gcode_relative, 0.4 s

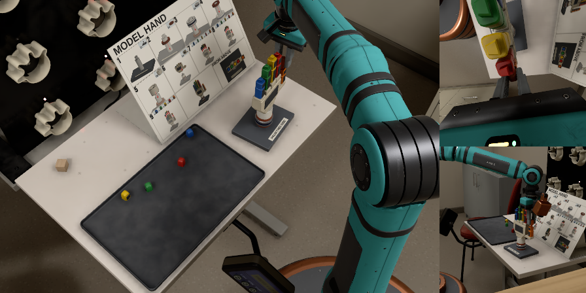R 420 -490 192, 0 0 -100, 99 -13 0, 17. Camera 155 405 1089, 26 -52 -81, -90 -44 -1

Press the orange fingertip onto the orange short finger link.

G91 G1 X0.0 Y1.3 Z-2.0 A-0.9 B-0.6 C0.0 S9.2
